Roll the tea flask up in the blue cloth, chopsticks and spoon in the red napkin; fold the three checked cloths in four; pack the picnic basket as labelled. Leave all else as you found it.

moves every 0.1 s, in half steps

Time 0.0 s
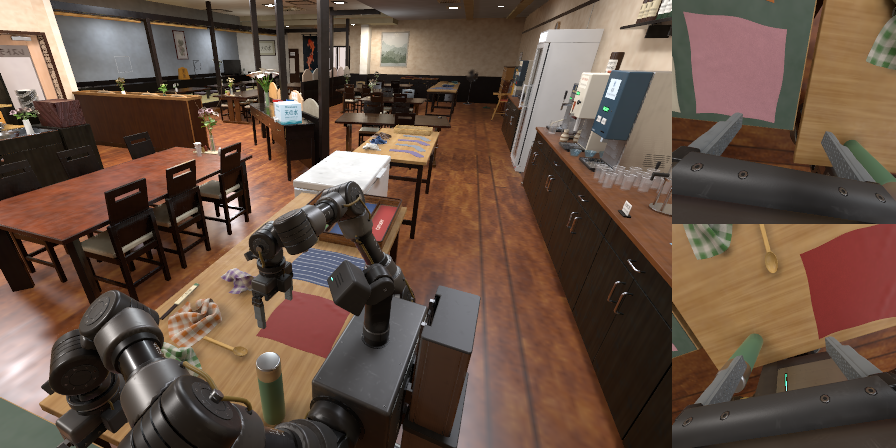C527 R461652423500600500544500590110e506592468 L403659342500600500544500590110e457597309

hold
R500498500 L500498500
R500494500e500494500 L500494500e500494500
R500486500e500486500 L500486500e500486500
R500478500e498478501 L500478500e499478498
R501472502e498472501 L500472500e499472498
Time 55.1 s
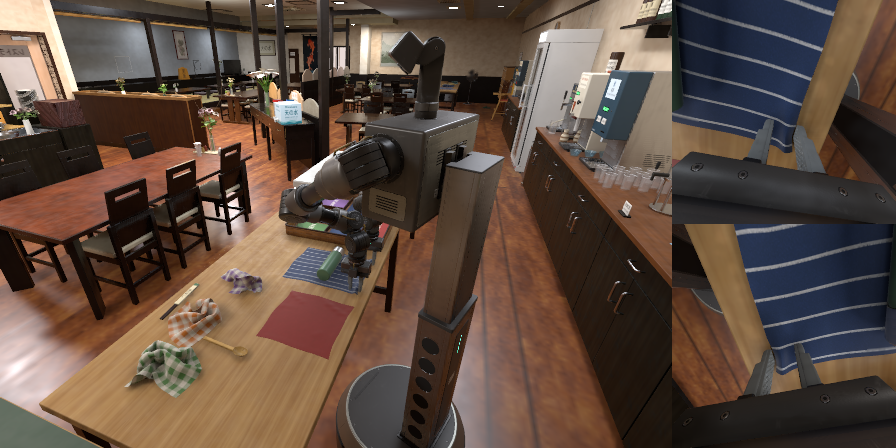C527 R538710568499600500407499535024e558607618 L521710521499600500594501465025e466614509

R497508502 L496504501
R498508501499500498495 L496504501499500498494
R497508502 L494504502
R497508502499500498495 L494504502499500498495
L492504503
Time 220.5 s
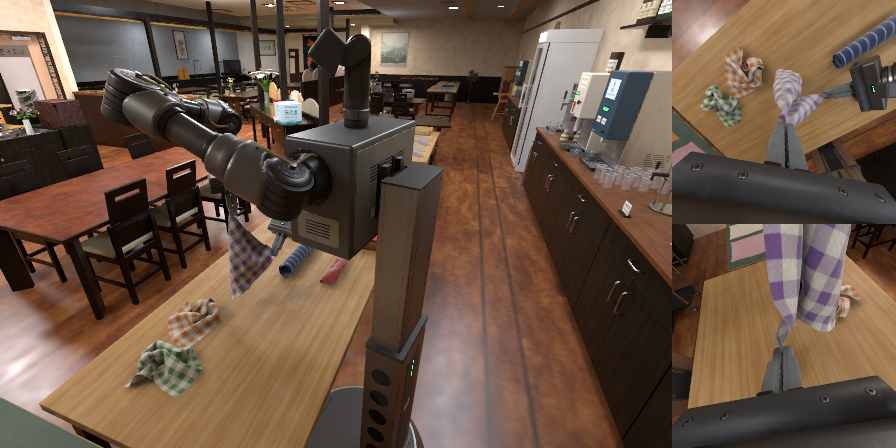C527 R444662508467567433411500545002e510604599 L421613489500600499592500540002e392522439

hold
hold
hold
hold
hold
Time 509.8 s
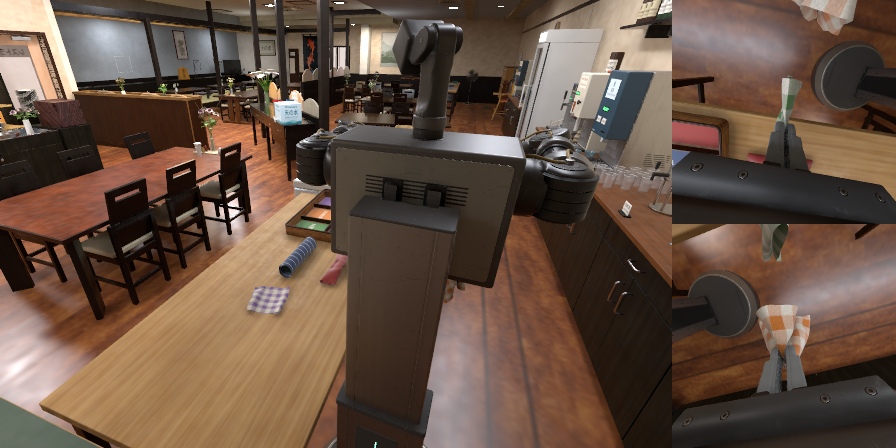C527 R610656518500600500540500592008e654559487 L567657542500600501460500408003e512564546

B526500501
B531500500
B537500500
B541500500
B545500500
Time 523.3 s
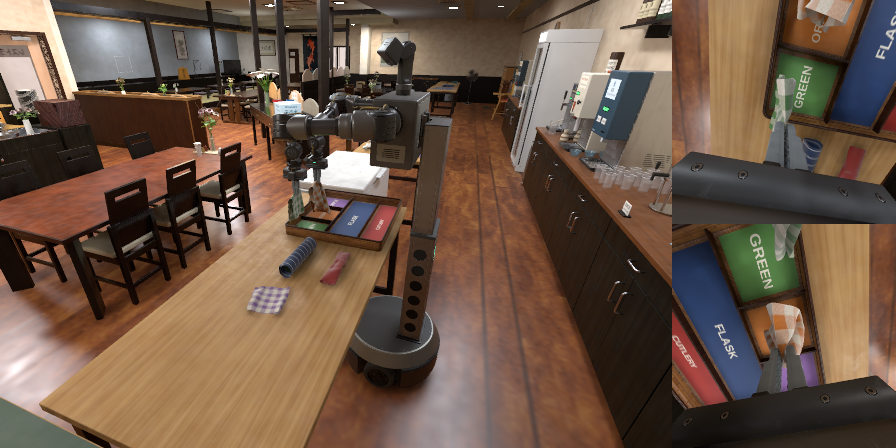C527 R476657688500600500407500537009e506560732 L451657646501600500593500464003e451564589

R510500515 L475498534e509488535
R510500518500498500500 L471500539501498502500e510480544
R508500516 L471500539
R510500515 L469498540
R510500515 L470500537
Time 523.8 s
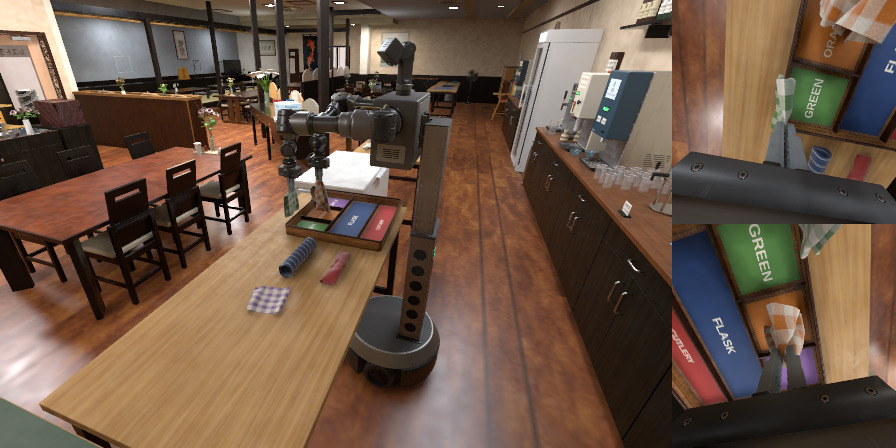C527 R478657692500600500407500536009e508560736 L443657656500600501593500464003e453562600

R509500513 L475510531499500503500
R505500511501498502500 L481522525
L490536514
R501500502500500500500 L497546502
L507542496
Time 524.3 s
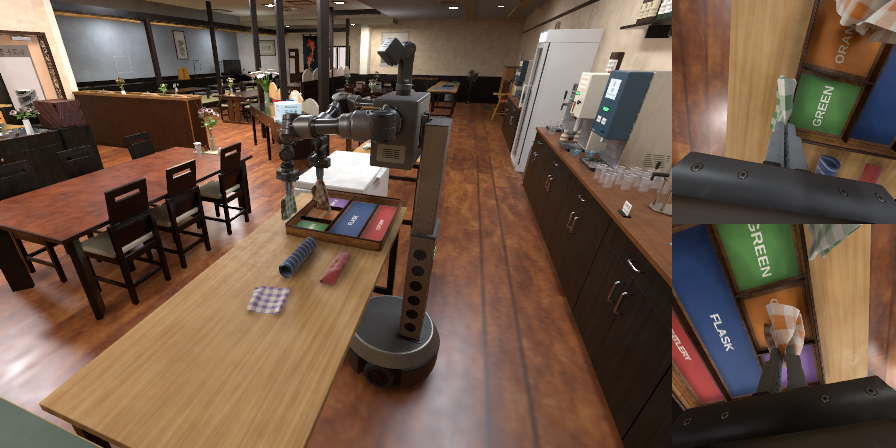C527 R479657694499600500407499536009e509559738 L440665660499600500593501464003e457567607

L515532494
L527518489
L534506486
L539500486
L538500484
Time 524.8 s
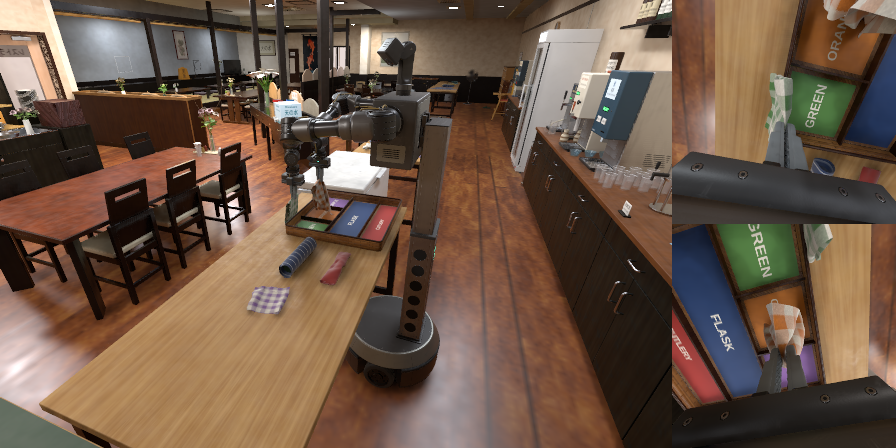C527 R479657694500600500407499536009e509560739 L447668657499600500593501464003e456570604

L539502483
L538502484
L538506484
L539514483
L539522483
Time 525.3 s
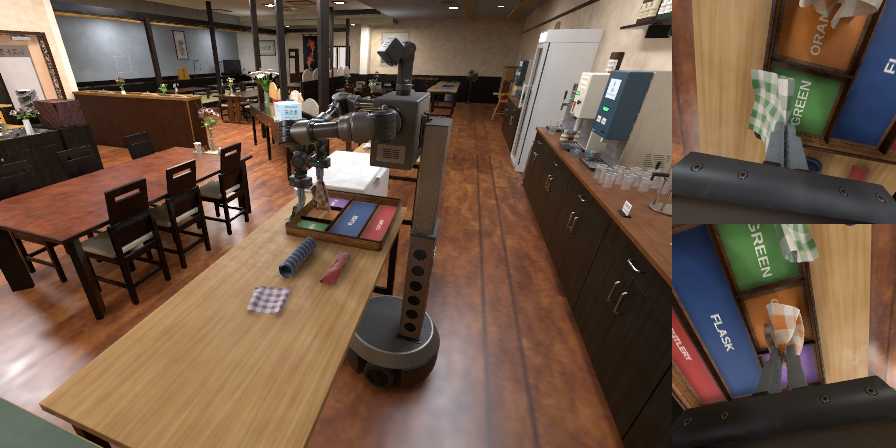C527 R479657694500600500407499536009e509560739 L457670653499600500593501464003e454572599

L539528483
L536532485
L530534487
L525534490
L522534493
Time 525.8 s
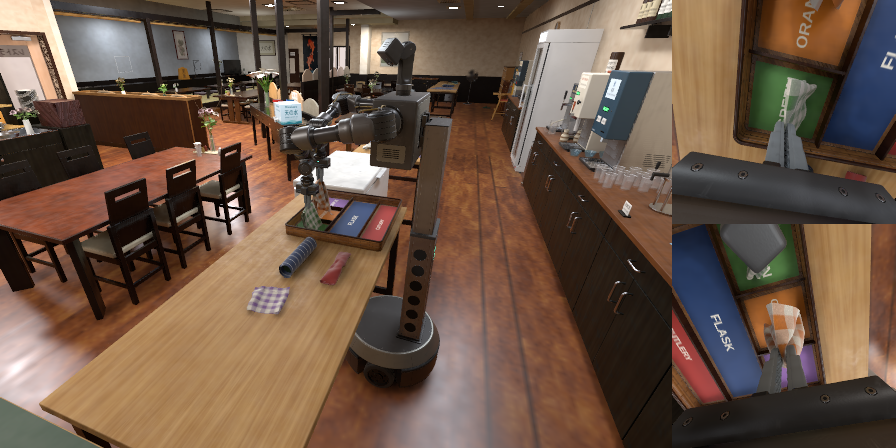C527 R479657694500600500407499536009e509560739 L465679650499600500593501464003e455579598

L520532494
L520532494
L519532492
L516532492
L516532492
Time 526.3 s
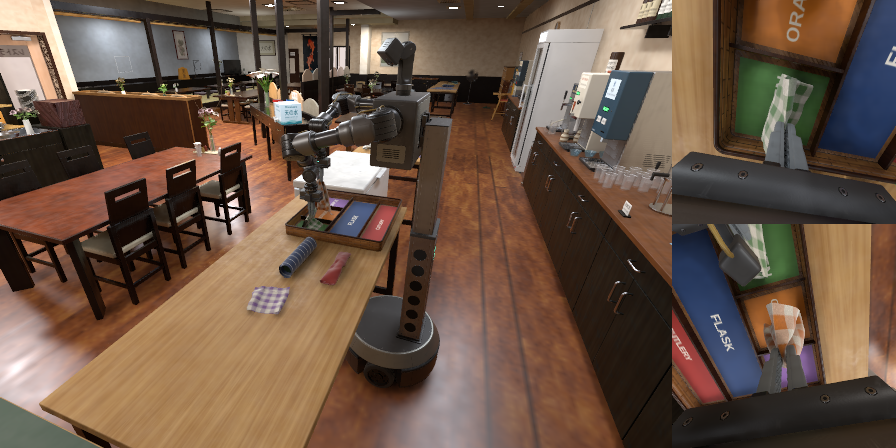C527 R479657694500600500407499536009e509560739 L470687648499600500593501464003e457586598

L517534493
L519534492
L519534492
L519530492
L520528491e508516502
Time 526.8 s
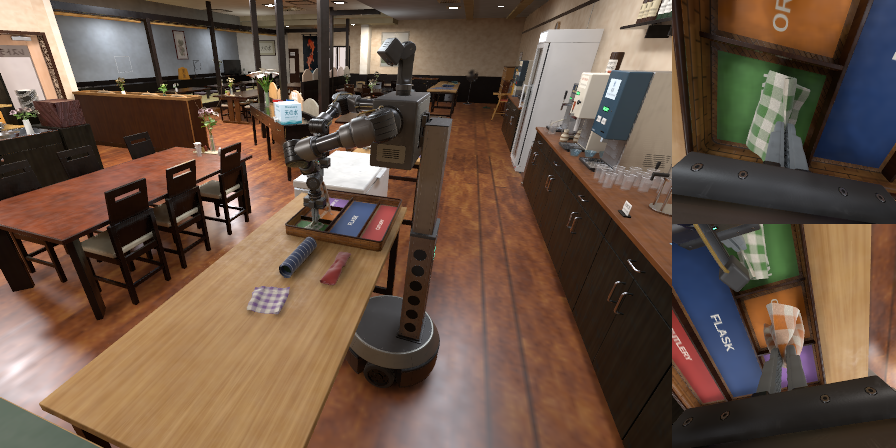C527 R479657694500600500407499536009e509560739 L475696646499600500593501464003e459593597

L519524492
L520522494
L520522491
L519520492
L517518493
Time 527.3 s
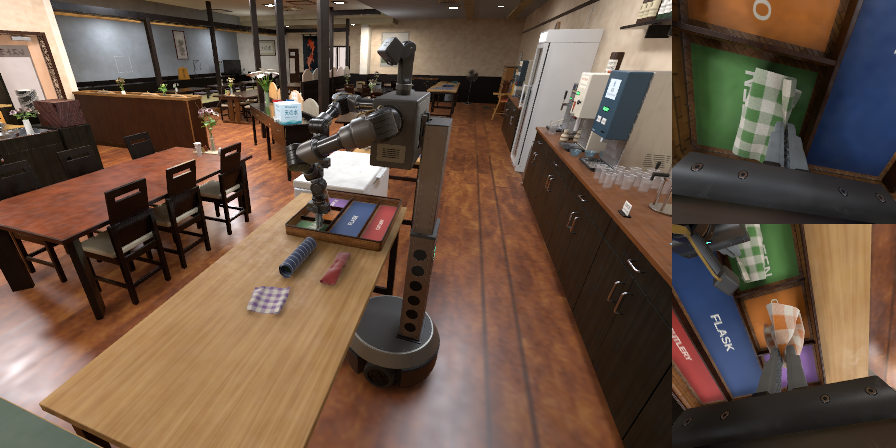C527 R479657694500600500407499536009e509559738 L480702644499600500593501464003e461597597

L515516494
L514512495
L511510495
L509508496
L506506498
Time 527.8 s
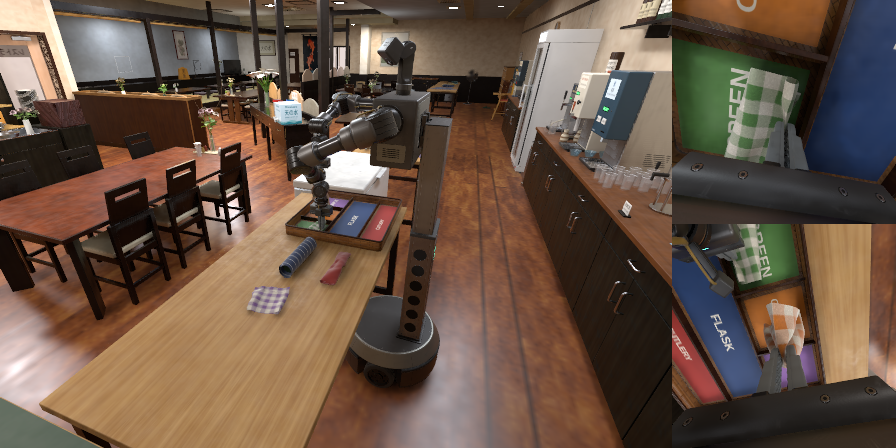C527 R479657694500600500407499536009e509559738 L483705643499600500593501464003e462600597

L504502499
hold
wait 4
L498500501
hold
hold
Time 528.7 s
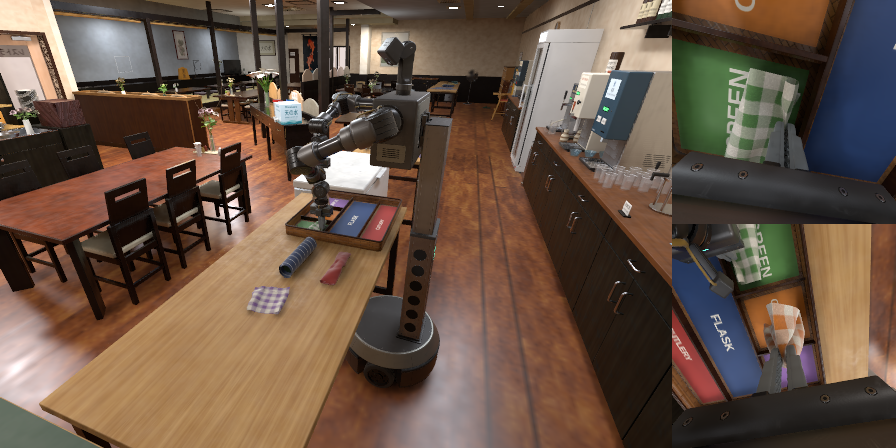C527 R479657694500600500407499536009e509559738 L483705643499600500593501464003e463600597

hold
L497492499
L494482502
L488470503
L486462505
L483458507
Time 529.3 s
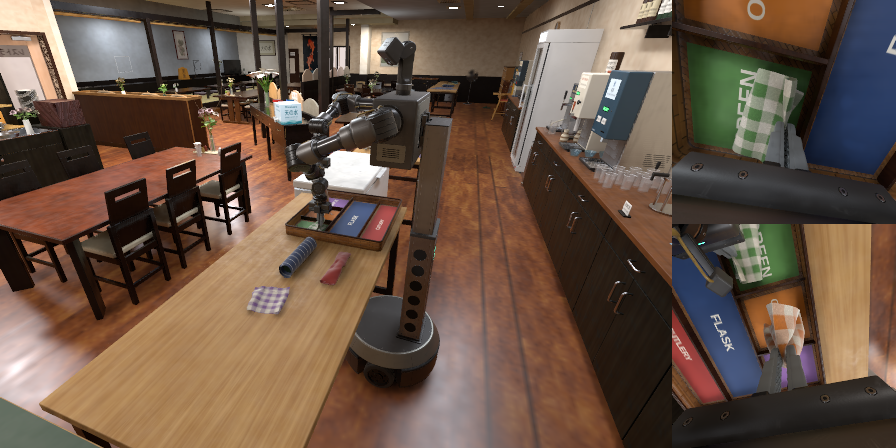C527 R479657694500600500407499536009e509559738 L481700644499600500593501464003e461596597

L486458507
L486456507e485464503
L485456506e485462503
L480456506
L480454509
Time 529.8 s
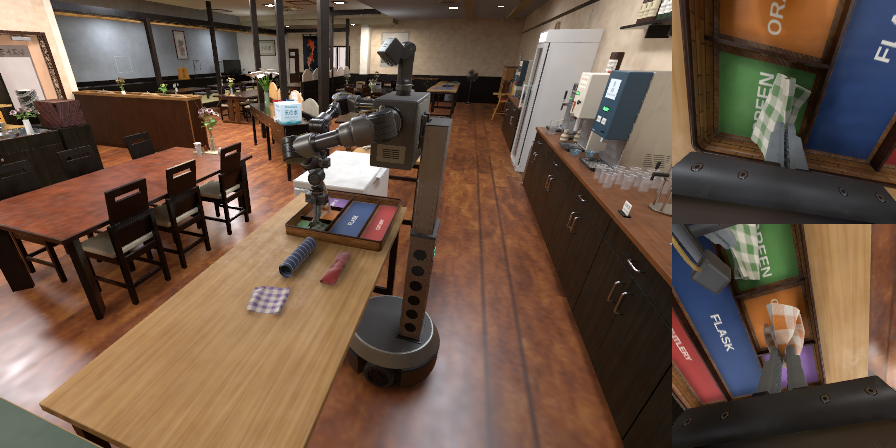C527 R479657694500600500407499536009e509560739 L476688646499600500593501464003e457587597

L481454508
L481452508
L485450506
L487448506
L491446504
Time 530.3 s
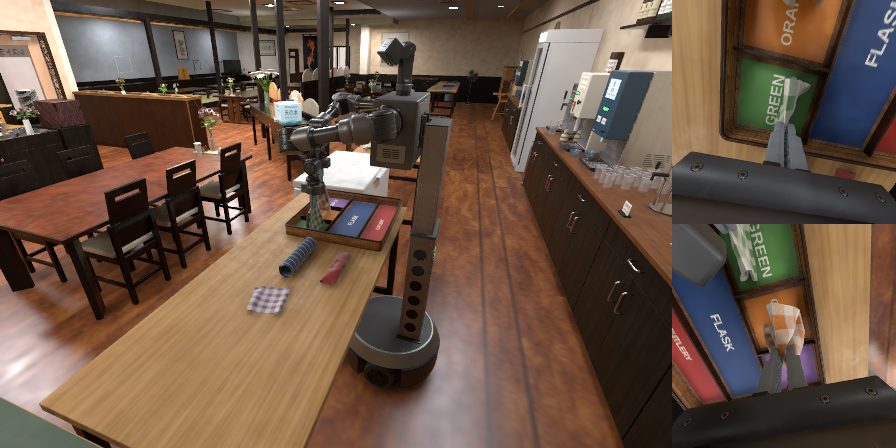C527 R479657694500600500407499536009e509560739 L472675647499600500593501464003e454579596

L497446502
L498454501
L500468500
L500482500
L500494500
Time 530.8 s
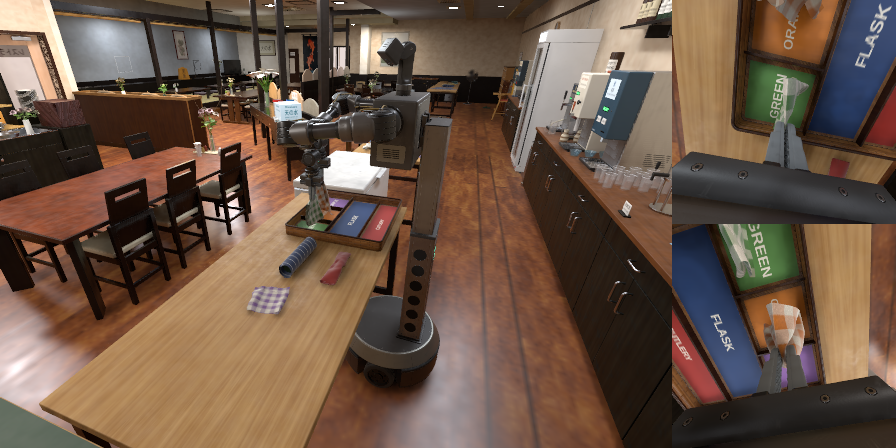C527 R479657694500600500407499536009e509560739 L471665648499600500593501464003e453572596

hold
hold
hold
hold
hold
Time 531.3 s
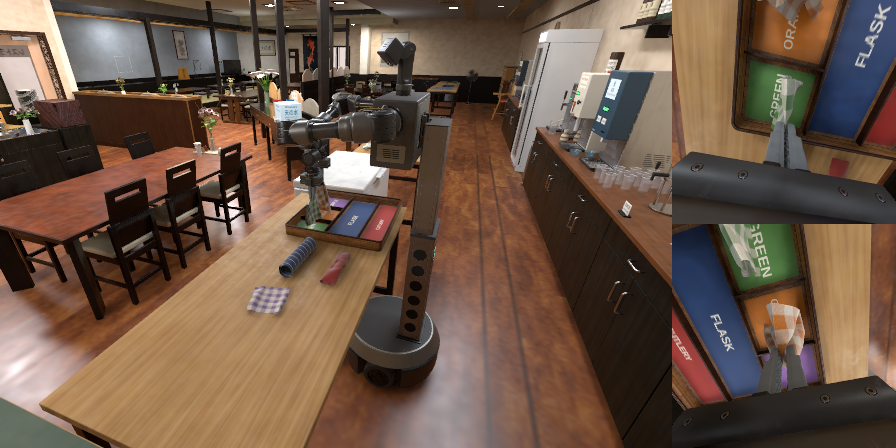C527 R479657694500600500407499536009e509560739 L471665648499600500593501464003e453572596

hold
hold
hold
hold
hold
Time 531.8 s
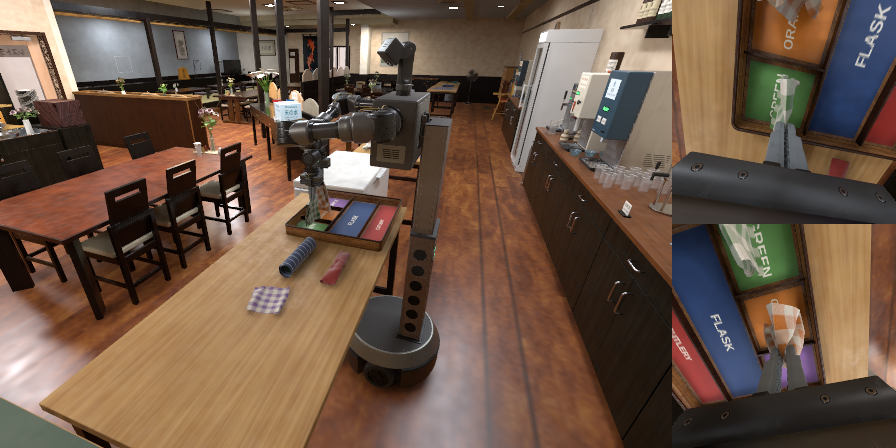C527 R479657694500600500407499536009e509560739 L471665648499600500593501464003e453572596

hold
hold
hold
hold
hold
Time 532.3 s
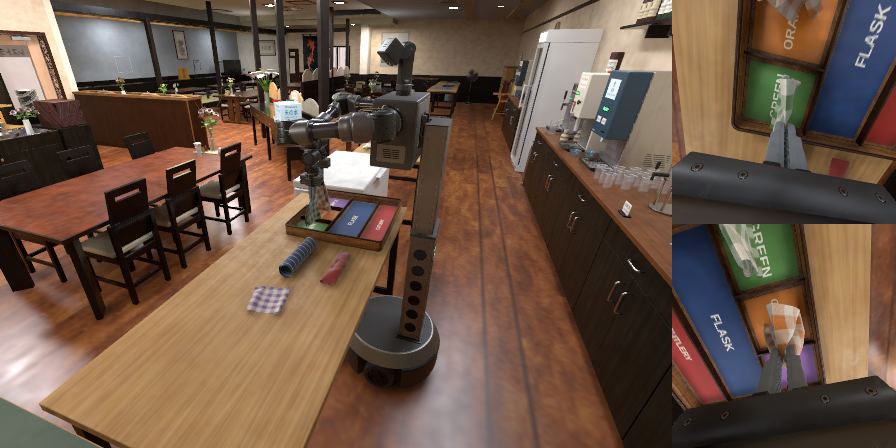C527 R479657694500600500407499536009e509560739 L471665648499600500593501464003e453572596

hold
hold
hold
hold
hold
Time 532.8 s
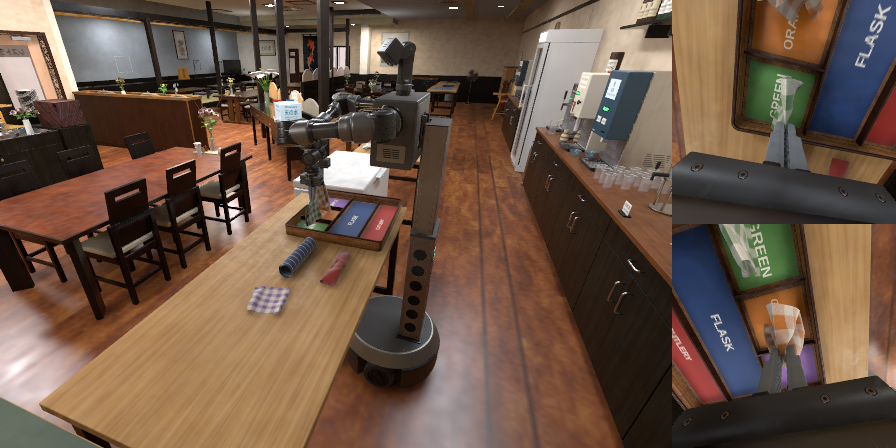C527 R479657694500600500407499536009e509560739 L471665648499600500593501464003e453572596

hold
L489502502e500494500
L478504507e501494504
L467506512e501496504
L461508517
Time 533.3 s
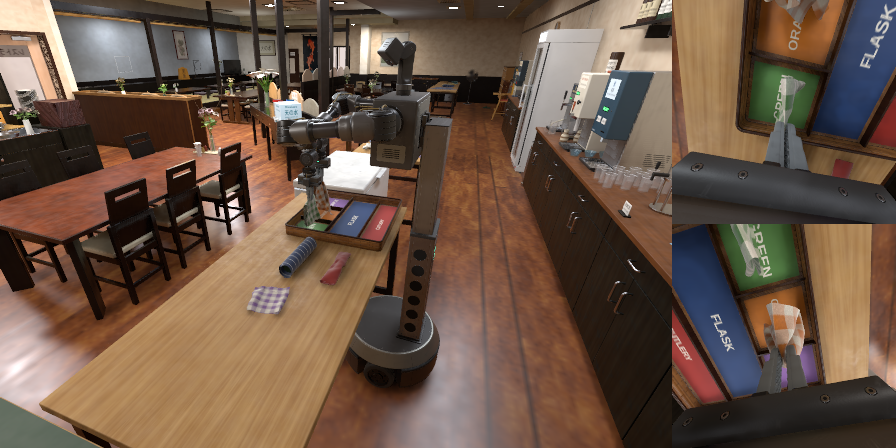C527 R479657694500600500407499536009e509560738 L467666649499600500593501464003e453571596

L455506519
L454508517
L452510515502498499500
L454510514
L452508515500500500500
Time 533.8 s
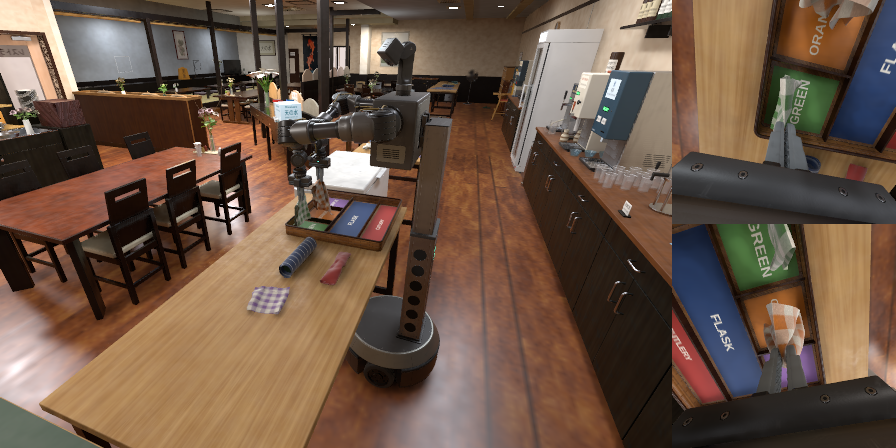C527 R479657694500600500407499536009e509560739 L455669653500600501594500465003e454572599

L455508516
L464510515500500500500
L475512510
L489514505
L497514502
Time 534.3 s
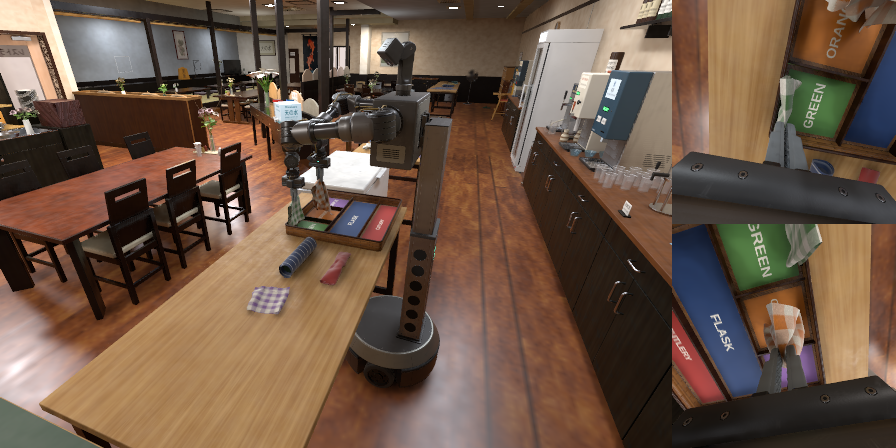C527 R479657694500600500407499536009e509560739 L447671656501600500594500465003e456574603

L504514499
L509512496
L517510493
L523508491
L525508490
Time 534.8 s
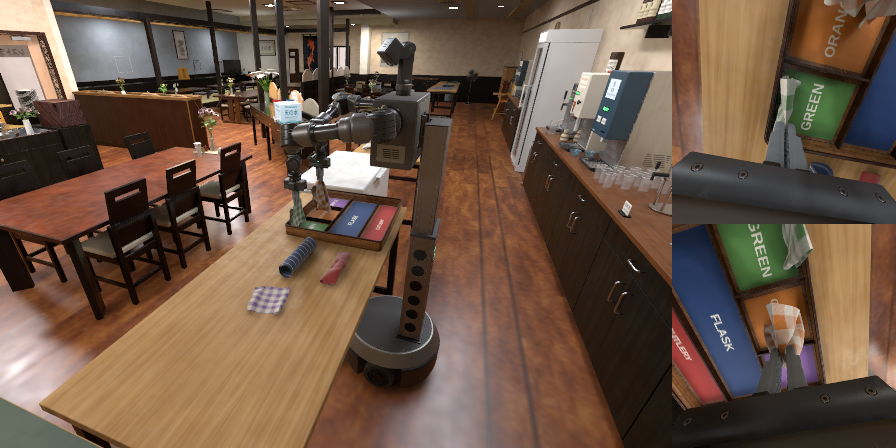C527 R479657694500600500407499536009e509560739 L449674655500600500594500465003e456576602

L525508490
L525510490
L529514490e499504496
L533518488
L533520488
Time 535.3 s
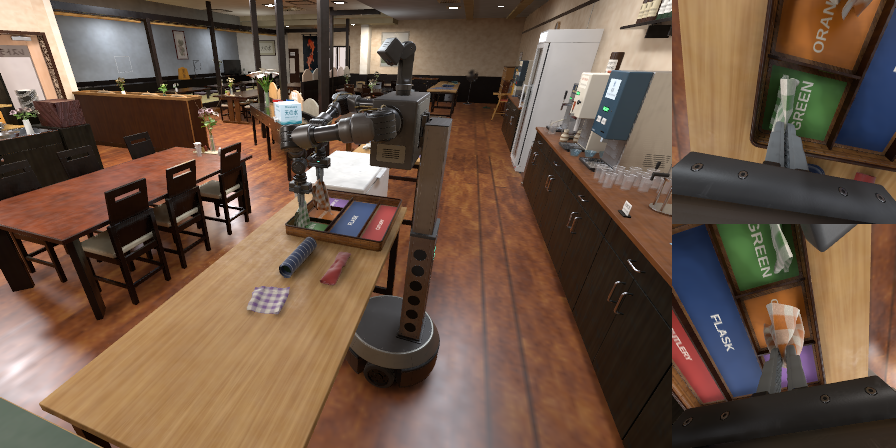C527 R479657694500600500407499536009e509559739 L457678653500600500594500465003e456578600

L533522488
L530522487
L530524487
L528524488
L529526490
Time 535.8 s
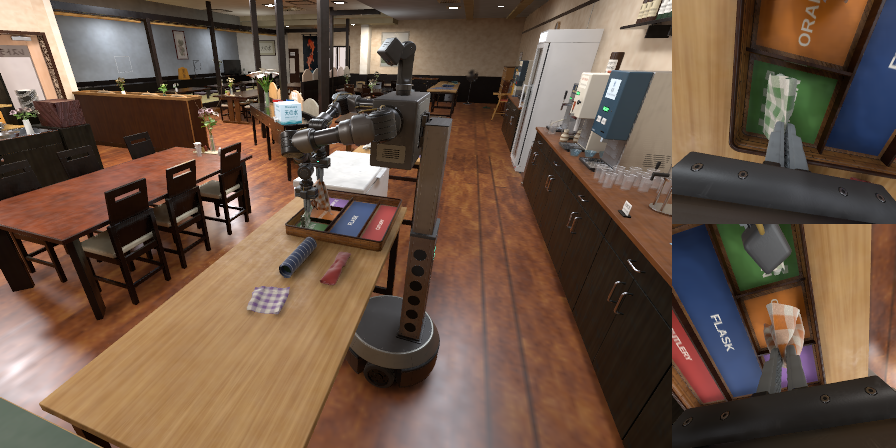C527 R479657694500600500407499536009e509560738 L464683650500600500594500465003e456583598

L526524492
L525526490
L523526491
L522526490
L523528491
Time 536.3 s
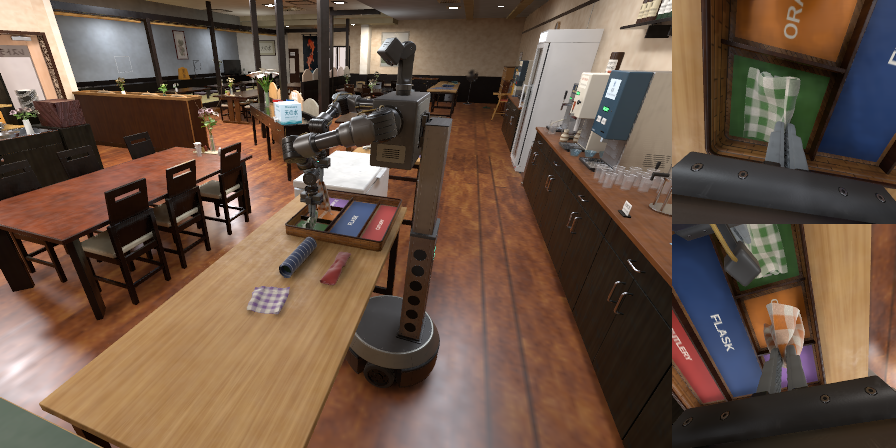C527 R479657694500600500407499536009e509560738 L471691647500600500594500465003e458589597

L522528490
L520528494
L519528492
L517526493
L514524493
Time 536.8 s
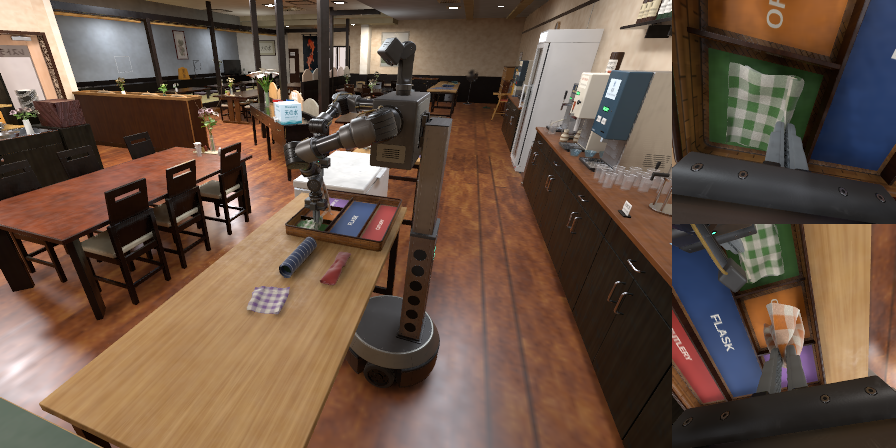C527 R479657694500600500407499536009e509560738 L476697646500600500594500465003e460595597

L513522494
L514520495
L515520494
L514518495e506508505
L514518495
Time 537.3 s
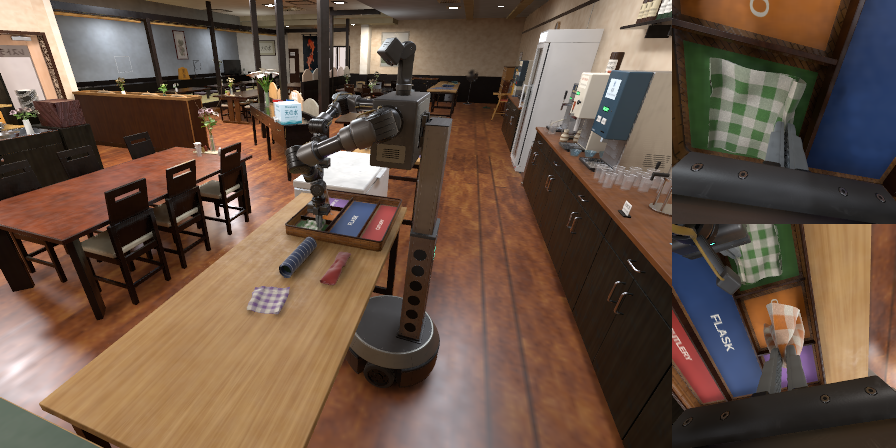C527 R479657694500600500407499536009e509559738 L480703644500600500594500465003e462599597

L511512498
L506510498
L502504499
hold
hold
hold
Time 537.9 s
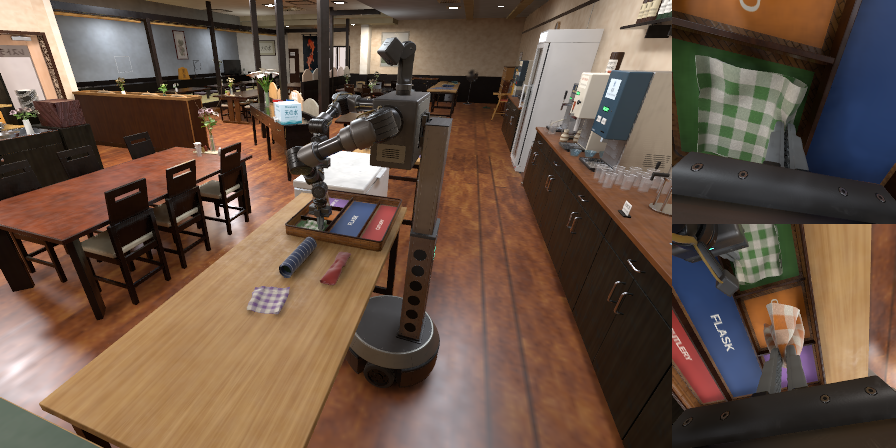C527 R479657694500600500407499536009e509559738 L481706644500600500594500465003e462600597

L500500500500500500514
L500500500500500500505
L498500501500500500509
L498498501
L498498501
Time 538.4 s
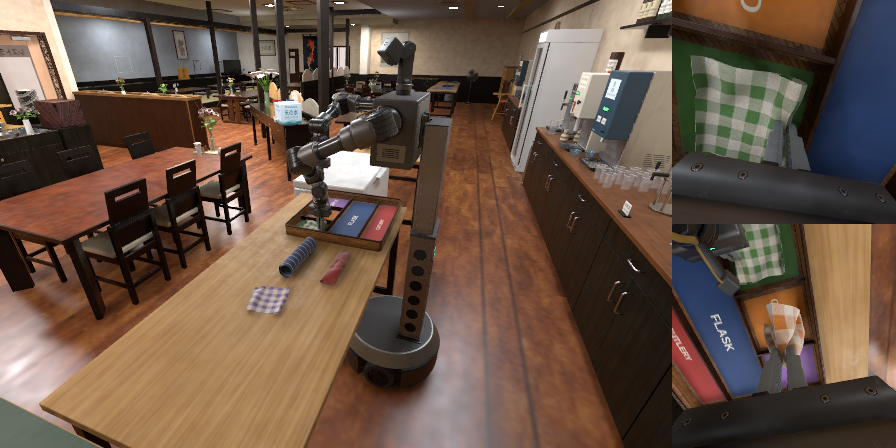C527 R479657694500600500407499536009e509559738 L481705644500600500593500465009e462600597

hold
L500500500500500500506
hold
hold
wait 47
L499496498500500500504
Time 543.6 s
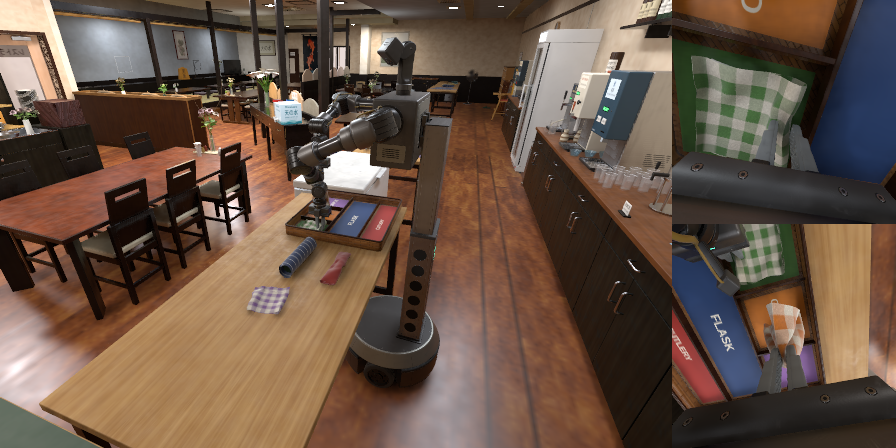C527 R479657694500600500407499536009e509559738 L481705644500600500593500464018e462600597

L497490499
L498482501500500500503
L501474502
L501470502
L497470499
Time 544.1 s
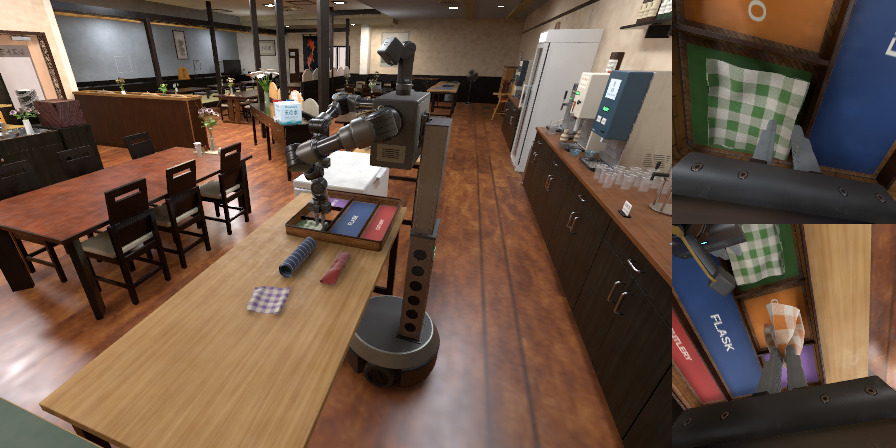C527 R479657694500600500407499536009e509559738 L481700644500600500593500464022e461597597

L496468501502500499507
L495462503503500498500
L490456507508500497515
L487450509513500494500
L484446508515500494507
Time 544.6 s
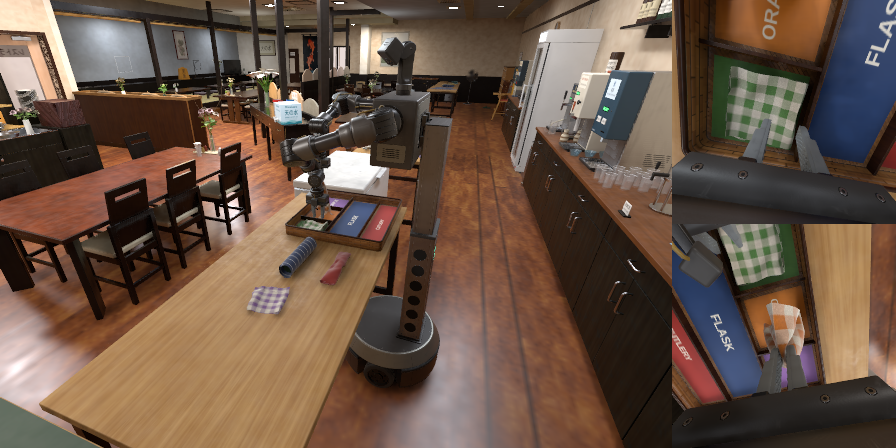C527 R479657694500600500407499536009e509559738 L478688646503600507594500465042e457591592

L482444510515500494500e477462460
L483444511515500494507e480464460
L485444513516500492500e482466459
L483444514516500492505
L484442518519500492500
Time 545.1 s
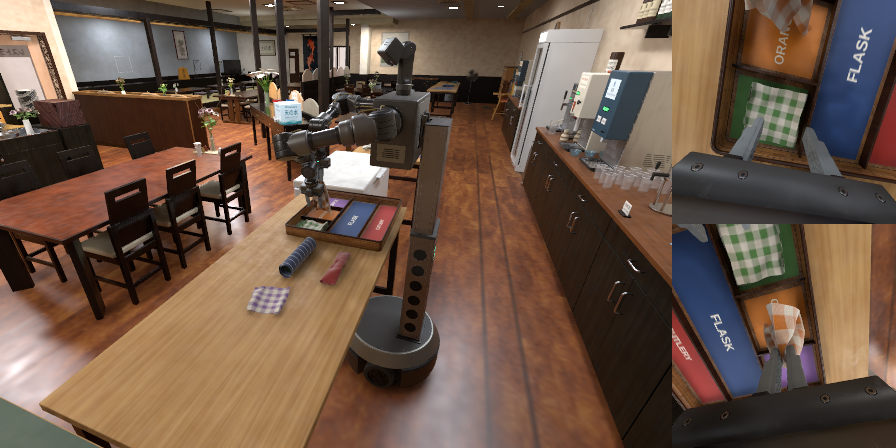C527 R479657694500600500407499536009e509560738 L474675648508598520594500465055e452582581

L482442524522500493506
L480442531523500491500
L480440538524500489505
L481440540524500489500
L485446535522500493500
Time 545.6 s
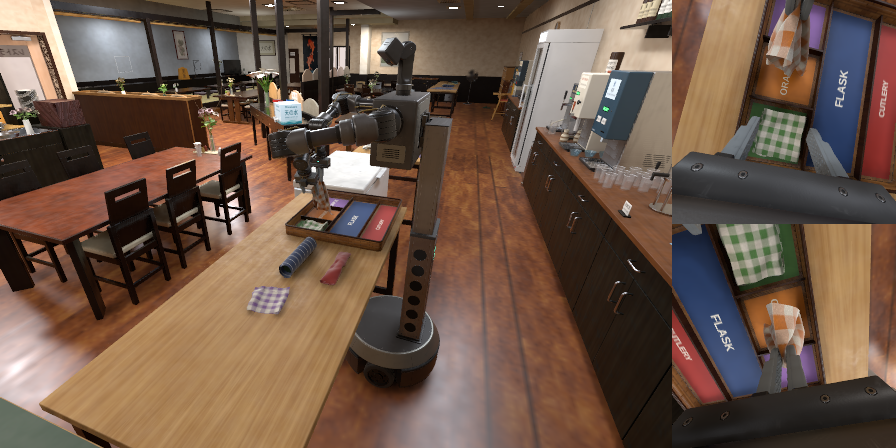C527 R479657694500600500407499536009e509559739 L469659657516590541594499465066e450577572

L486456526517500493500
L490472517511500495500
L496488508
hold
hold
hold
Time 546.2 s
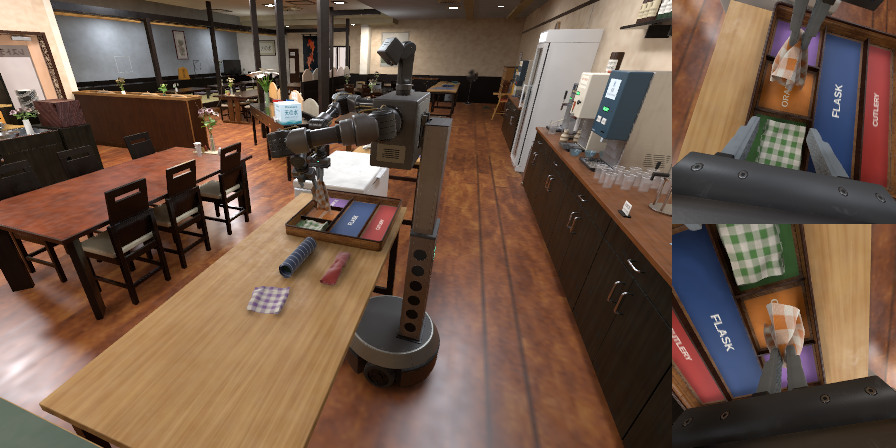C527 R479657694500600500407499536009e509560738 L467654660518587546593499464066e450576569

hold
hold
L502502499
hold
L502500499
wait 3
